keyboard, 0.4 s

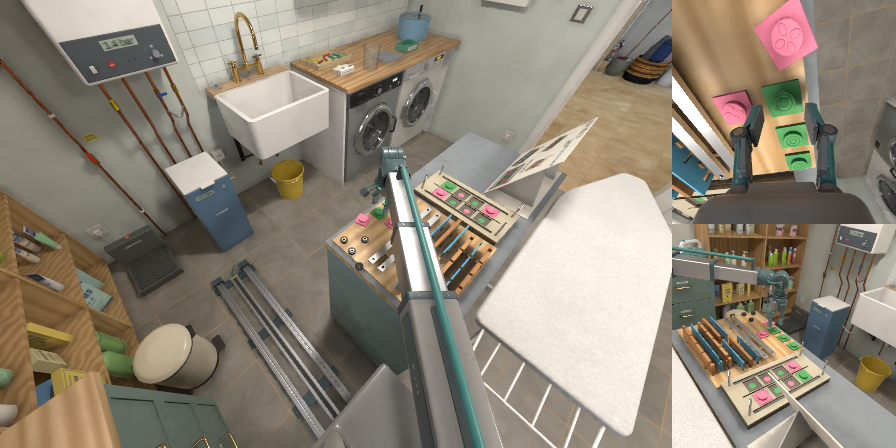R 176 715 649, 0 100 0, -55 0 84, 50. Base. Camera 1613, 0 79 62, 100 0 0

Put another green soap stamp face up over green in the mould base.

> f18 s1
